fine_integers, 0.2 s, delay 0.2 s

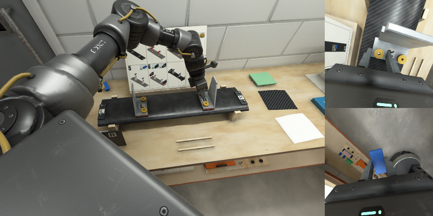R 510 -491 65, 0 0 -100, -96 -28 0, 31. L 669 208 114, 24 -24 -94, -69 -72 1, 40. Base. Head 36 52. Camera 111 44 684, 50 37 -79, 59 -81 0
51033,-49148,6474,25098,-18856,32,3096,66931,20754,11423,27525,-11078,4822,4038,0,0,0,6345,9077

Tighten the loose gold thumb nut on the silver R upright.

51006,-49130,6515,25099,-18858,39,89,65670,21955,14829,28002,-9979,4846,4038,10,0,-1,6336,9077
